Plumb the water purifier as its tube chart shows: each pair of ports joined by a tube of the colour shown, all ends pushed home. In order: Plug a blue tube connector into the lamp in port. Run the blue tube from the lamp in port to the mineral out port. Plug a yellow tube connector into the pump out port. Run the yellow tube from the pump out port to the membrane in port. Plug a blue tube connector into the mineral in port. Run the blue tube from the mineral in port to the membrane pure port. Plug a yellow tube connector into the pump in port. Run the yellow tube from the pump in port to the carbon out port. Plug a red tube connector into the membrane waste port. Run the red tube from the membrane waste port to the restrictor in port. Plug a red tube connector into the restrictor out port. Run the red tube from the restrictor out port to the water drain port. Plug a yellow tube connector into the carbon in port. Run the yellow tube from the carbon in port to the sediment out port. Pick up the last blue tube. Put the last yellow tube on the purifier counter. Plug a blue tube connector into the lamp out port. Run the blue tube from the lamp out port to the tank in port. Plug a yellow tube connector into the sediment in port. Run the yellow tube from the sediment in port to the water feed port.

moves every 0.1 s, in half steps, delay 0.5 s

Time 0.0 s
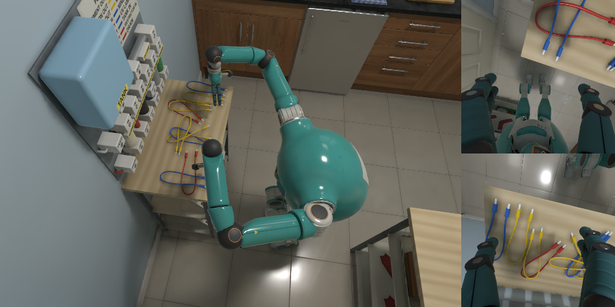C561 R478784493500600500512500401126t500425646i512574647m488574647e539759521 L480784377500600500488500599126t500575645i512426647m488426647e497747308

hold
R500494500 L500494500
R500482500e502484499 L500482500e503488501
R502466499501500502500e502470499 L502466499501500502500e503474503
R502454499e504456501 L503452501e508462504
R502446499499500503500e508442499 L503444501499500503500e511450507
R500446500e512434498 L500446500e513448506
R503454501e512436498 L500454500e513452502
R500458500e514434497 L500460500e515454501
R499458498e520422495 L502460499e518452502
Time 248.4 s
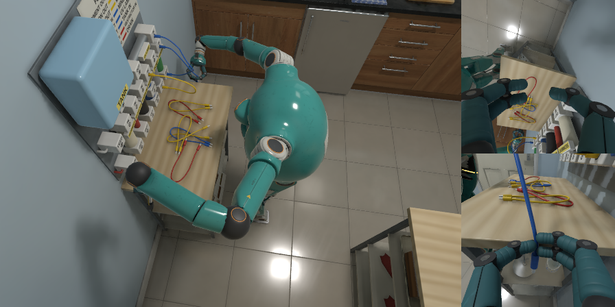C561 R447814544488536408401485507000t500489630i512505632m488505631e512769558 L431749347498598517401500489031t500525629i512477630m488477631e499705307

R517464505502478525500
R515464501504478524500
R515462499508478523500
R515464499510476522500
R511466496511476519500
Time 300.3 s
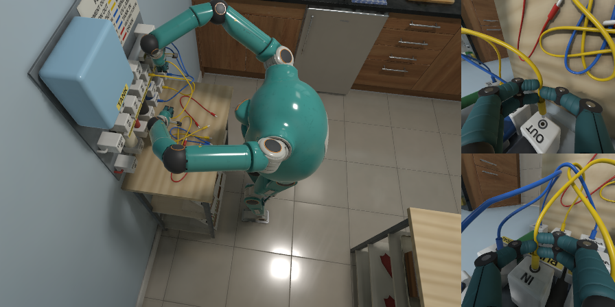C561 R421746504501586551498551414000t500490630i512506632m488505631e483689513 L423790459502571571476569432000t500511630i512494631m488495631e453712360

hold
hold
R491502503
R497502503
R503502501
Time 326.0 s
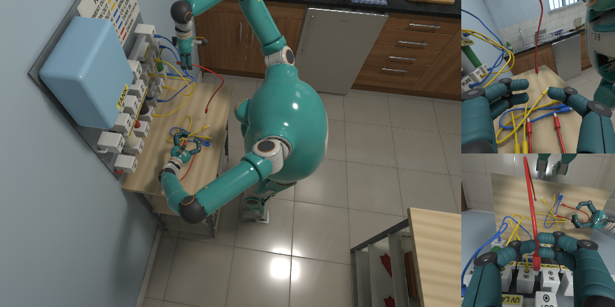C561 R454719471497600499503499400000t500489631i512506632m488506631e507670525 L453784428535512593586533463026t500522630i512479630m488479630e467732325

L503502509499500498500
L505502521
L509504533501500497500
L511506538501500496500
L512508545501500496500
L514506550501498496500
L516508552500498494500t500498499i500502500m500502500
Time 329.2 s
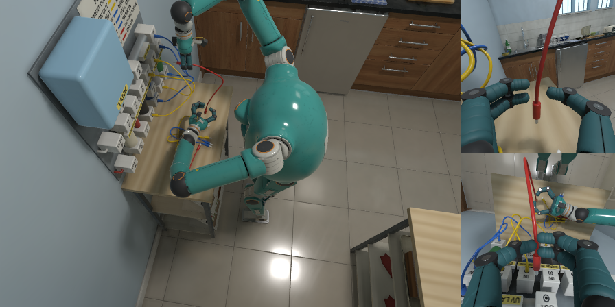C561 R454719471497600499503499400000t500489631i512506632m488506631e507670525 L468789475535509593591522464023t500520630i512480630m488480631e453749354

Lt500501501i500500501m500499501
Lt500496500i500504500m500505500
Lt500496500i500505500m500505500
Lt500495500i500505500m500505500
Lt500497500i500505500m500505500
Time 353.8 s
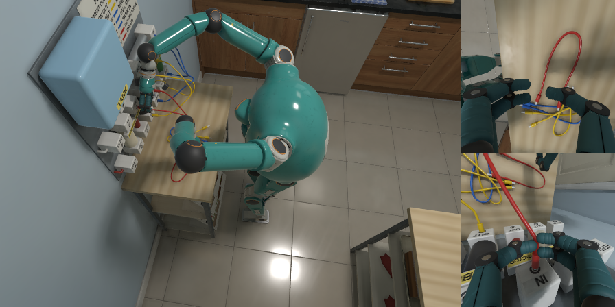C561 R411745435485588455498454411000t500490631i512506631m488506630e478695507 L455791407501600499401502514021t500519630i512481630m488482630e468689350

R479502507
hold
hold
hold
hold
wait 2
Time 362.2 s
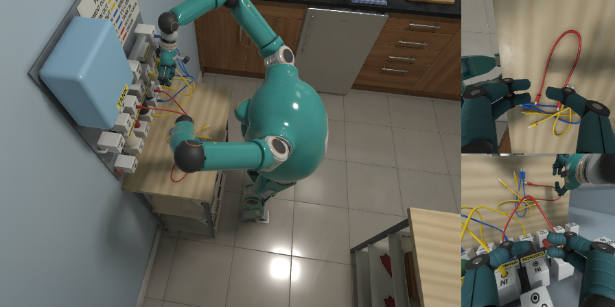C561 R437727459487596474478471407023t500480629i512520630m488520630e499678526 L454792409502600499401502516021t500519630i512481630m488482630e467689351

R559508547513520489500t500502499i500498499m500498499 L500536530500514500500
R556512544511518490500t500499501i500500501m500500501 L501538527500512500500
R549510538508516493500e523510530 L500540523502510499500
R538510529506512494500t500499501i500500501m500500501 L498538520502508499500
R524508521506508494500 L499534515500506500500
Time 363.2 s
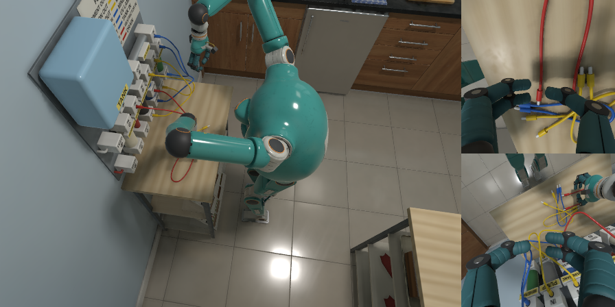C561 R466730482497600495446494416020t500481630i512518631m488518631e517676541 L454809423503600498407504536020t500519630i512482630m488482630e457700369

hold
hold
L500504500
L500510500
L500516500
L500520500
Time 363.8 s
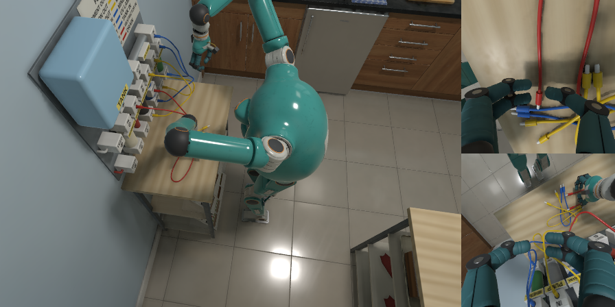C561 R467731483498600496445495417020t500481630i512518631m488518631e518676541 L454812423503600498407503537019t500519630i512483630m488483630e456702370

L500522500
L500522500
L500516500
L500510500
hold
hold
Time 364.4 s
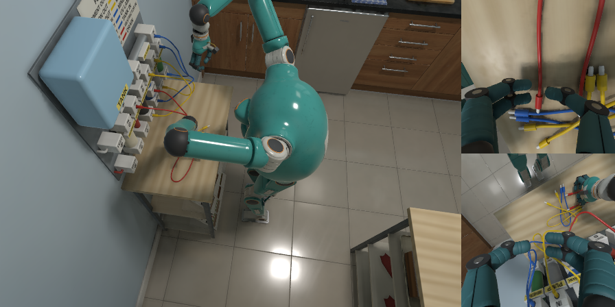C561 R467731483498600496445495417020t500481630i512518631m488518631e518676541 L454816424503600498407503537019t500519630i512483630m488483630e455705372

L500500500
hold
hold
hold
L500502500t500496500i500504500m500504500
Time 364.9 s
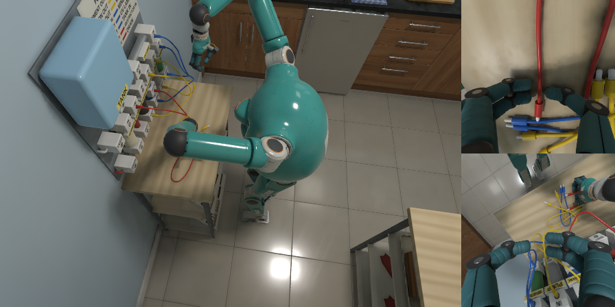C561 R467731483498600496445495417020t500481630i512518631m488518631e518676541 L454819424503600498407503537019t500519630i512483630m488483630e454707373

Lt500495500i500505500
Lm500504500
Lt500496500i500505500m500505500
Lt500497500i500505500
Lt500497500i500505500m500505500
Lt500497500i500505500m500505500
Lt500496500i500505500m500505500
Li500505500m500505500
Lt500500499i500506500m500505500
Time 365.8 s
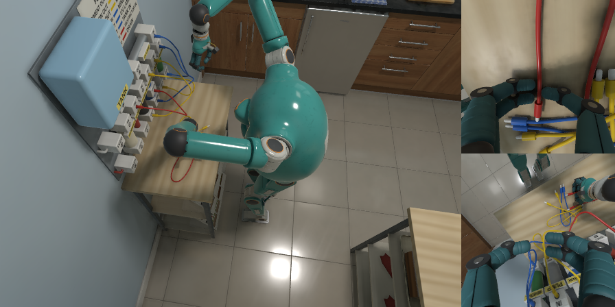C561 R467731483498600496445495417020t500481630i512518631m488518631e518676541 L454819424503600498407503537006t500513629i512489630m488489630e454707373

Li500507499m500506499
Lt500498498i500502498m500502498
Lt500494497i500503497m500503497
Lt500491496i500504496m500504497
Lm500505497
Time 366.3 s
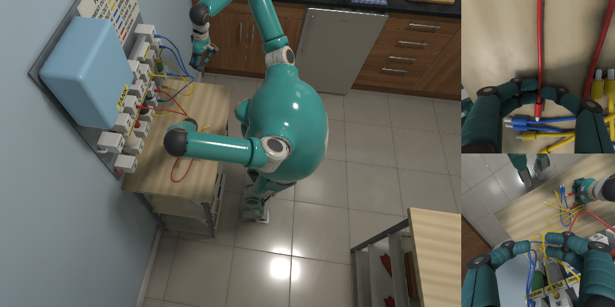C561 R467731483498600496445495417020t500481630i512518631m488518631e518676541 L454819424503600498407503537002t500512630i512493632m488493632e454707373

hold
hold
hold
hold
L500498500
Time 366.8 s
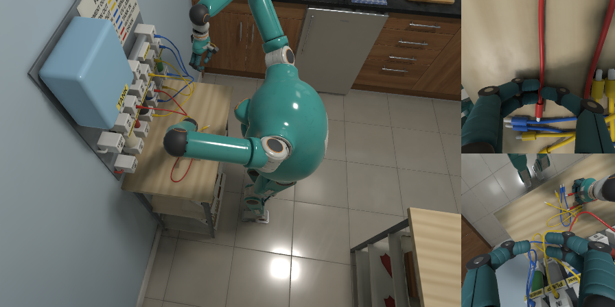C561 R467731483498600496445495417020t500481630i512518631m488518631e518676541 L454819424503600498407503537000t500511630i512494631m488494631e454707373

L500492500
L500486500
L500482500
L499478498
L499472496500498500500
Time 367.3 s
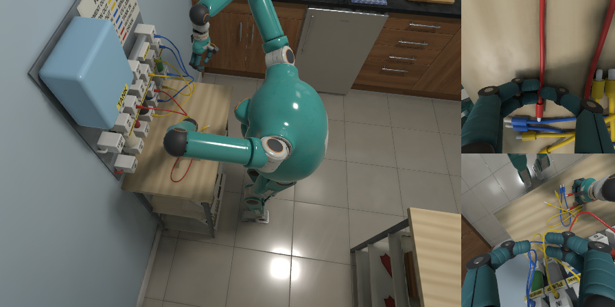C561 R467731483498600496445495417020t500481630i512518631m488518631e518676541 L455819423503600498407503537000t500511630i512494631m488494631e454707373

L497458492499492498500
L495442485499488498500
L493436481499486498500
L493438479499484498500
L493440481501484497500
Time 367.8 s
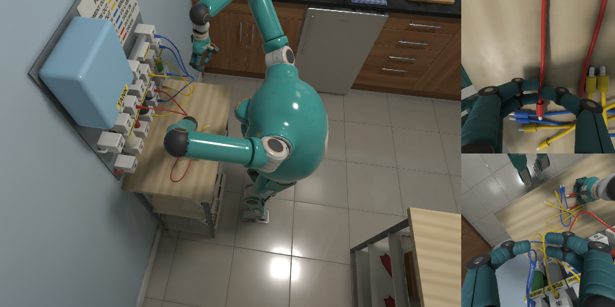C561 R467731483498600496445495417020t500481630i512518631m488518631e518676541 L454813423503600498407503537000t500511630i512494631m488494631e455703370

L493440481501484497500
L493438479499482498500
L492438477499480498500
L491440475499478498500e531470468
L493440475499478498500
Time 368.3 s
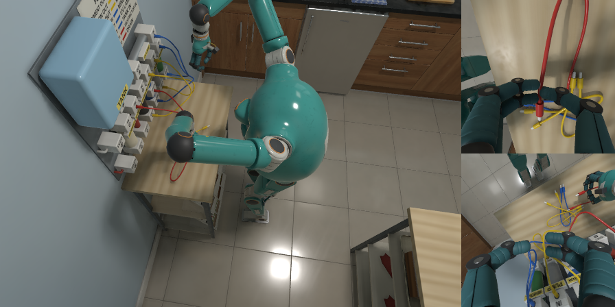C561 R467731483498600496445495417020t500481630i512518631m488518631e518676541 L453797418505600499403505524000t500511630i512494631m488494631e461694359

L493440473499478498500
L491440474499476498500
L491440474499476498500
L493440473499476498500
L493440475499474498500
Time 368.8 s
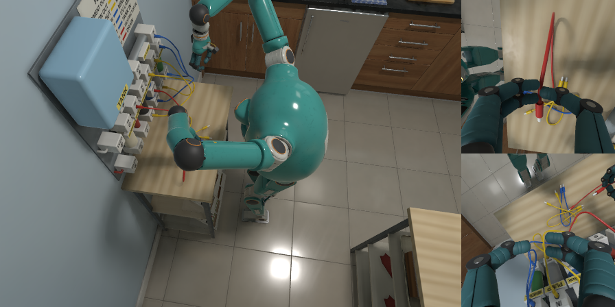C561 R467731483498600496445495417020t500481630i512518631m488518631e518676541 L451780412506600500400506504000t500511630i512494631m488494631e469687349

L491442475499472498500
L492442477501470497500
L493442479501468497500e528484484
L493442479501468497500
L493444481501468497500
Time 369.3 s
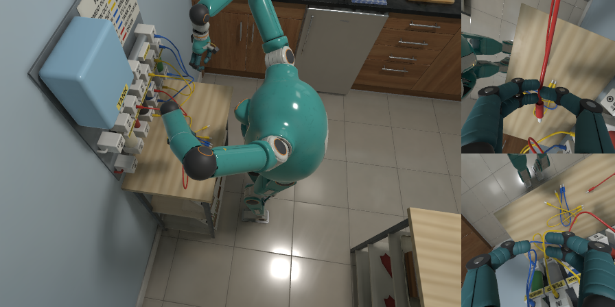C561 R467731483498600496445495417020t500481630i512518631m488518631e518676541 L448763405507600502402508481000t500511630i512494631m488494631e477683340

L494450483503466497500
L495452487504466499500e513504483
L495454487502468499500
L495458487502468499500
L497460492504472499500
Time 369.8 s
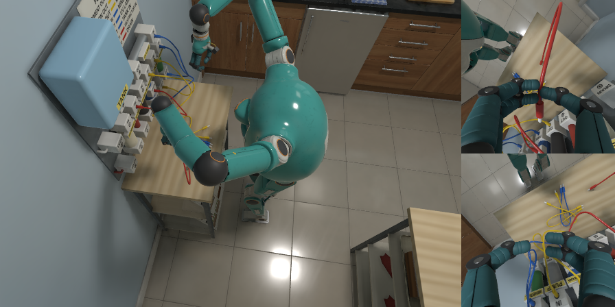C561 R467731483498600496445495417020t500481630i512518631m488518631e518676541 L446747399508599506413510453000t500511630i512494631m488494631e485679335

L496470495501476497500e504502494
L497480497501482497500
L497488497502488499500
Le500504494
L502498499
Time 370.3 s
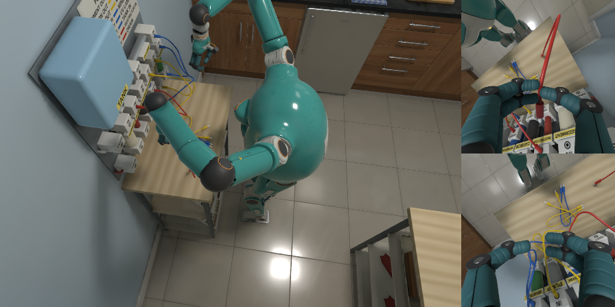C561 R467731483497600496445495417020t500481630i512518631m488518631e518676542 L445734396507599512431513429000t500511630i512494631m488494631e489679331

hold
R498504501499500498500
hold
hold
hold
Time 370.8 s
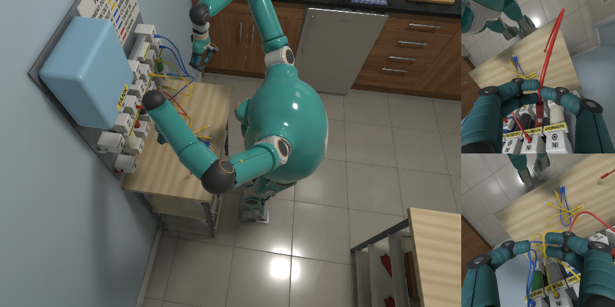C561 R467730482497600496445495417020t500481630i512518631m488518631e518676541 L445731395506599514438514423000t500511630i512494631m488494631e489680330

hold
hold
hold
hold
hold
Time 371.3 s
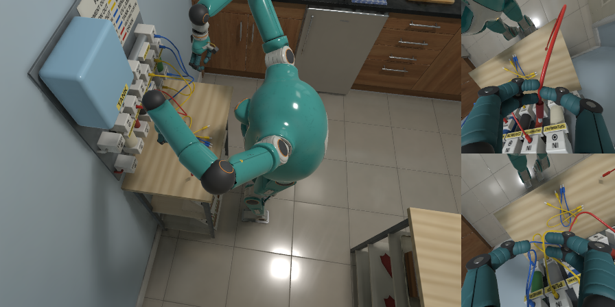C561 R467731483498600495445495417020t500481630i512518631m488518631e518676541 L445731395506599514438514423000t500511630i512494631m488494631e489680330

hold
hold
hold
hold
hold
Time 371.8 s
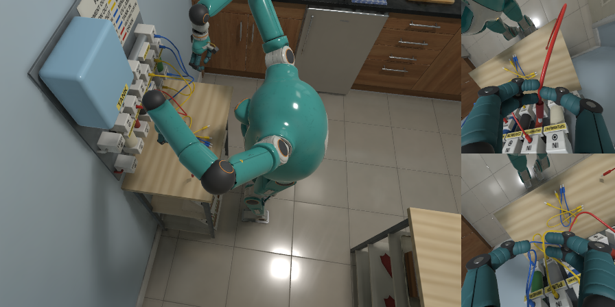C561 R467731483498600495445495417020t500481630i512518631m488518631e518676541 L445731395506599514438514423000t500511630i512494631m488494631e489680330

hold
hold
L494508502502498499500
L488520502503496497500
R500500500 L484530502505492496500
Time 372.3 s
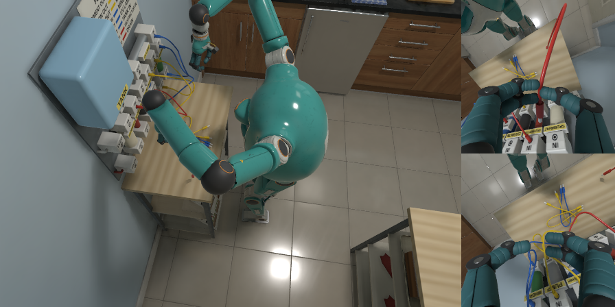C561 R467731483498600495445495417020t500481630i512518631m488518631e518676541 L445731395506599514438514423000t500511630i512494631m488494631e489680330

L480538503508490497500
L477542506508490497500
L475546509509490497500
L474548511509490497500
L477548512509490497500
L477548514511488496500
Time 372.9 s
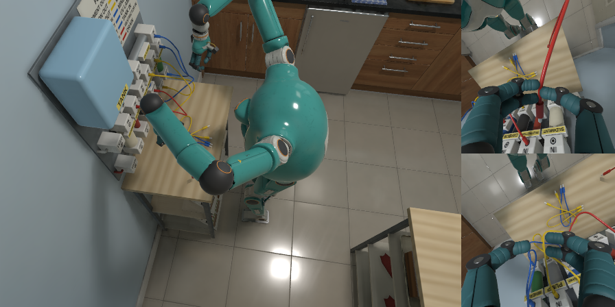C561 R467731483498600495445495417020t500481630i512518631m488518631e518676541 L442736396507598517442518421000t500511630i512494631m488494631e486683330

L480548516511488496500
L481548519511490496500
L485546524510492499500
L487546528510492499500e482510510
L489544529510490499500
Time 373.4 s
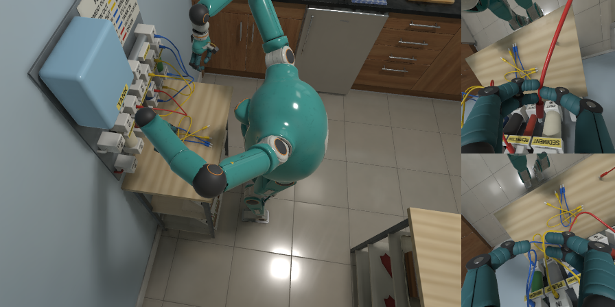C561 R467731483498600495445495417020t500481630i512518631m488518631e518676541 L435749399509596526451527417000t500511630i512494631m488494631e481688330

L490544531510490499500
L490542533512492498500
L489542534512492498500
L489542536510490499500
L489540536510490499500
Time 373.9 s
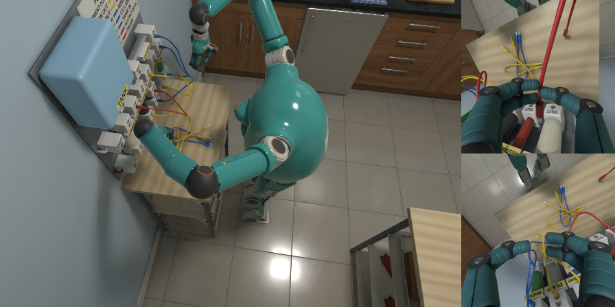C561 R467731483498600495445495417020t500481630i512518631m488518631e517676542 L431762406509593536459537416000t500511630i512494631m488494631e475692332

L489538536510490499500
L492538537508490499500i500506497
L495538540508492499500
L495536540508492499500
L493534541508492499500
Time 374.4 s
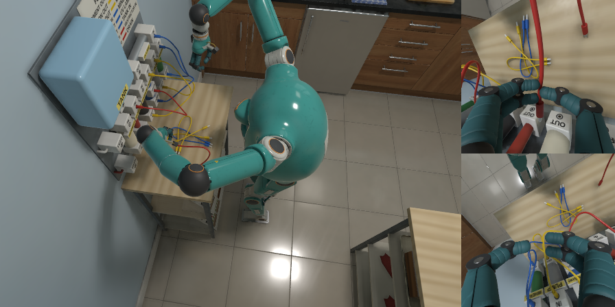C561 R467731483498600495445495417020t500481630i512518631m488518631e517676542 L428774416508588546468546417000t500511630i512494631m488494631e469698336

L489534542507492502500
L487532541506492500500
L482524534504494501500
L475516526504496501500
L478510516
